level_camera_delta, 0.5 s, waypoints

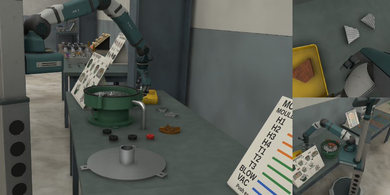R -14 392 1874, -33 80 50, 48 60 -64, 42, tips 15 8 125, 15 86 126, 6 44 75. Base. Camera 482, 1 23 97, 100 -4 0

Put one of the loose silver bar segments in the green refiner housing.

R482500458467576525501t500499500i500501500m500500500 B500500500
